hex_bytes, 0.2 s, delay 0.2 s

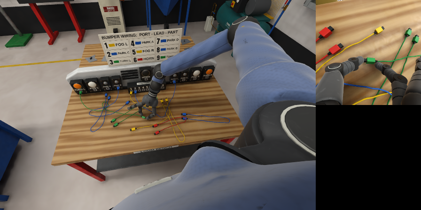R -94 856 547, -31 89 -34, -91 -19 36, 80, tips 0 -24 177, 15 126 155, -15 30 180. Base. Head -30 53. Camera 1753, 0 80 60, 100 0 0

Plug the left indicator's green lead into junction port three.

8028038078227157F3935800800800800800800800800800800800800800800
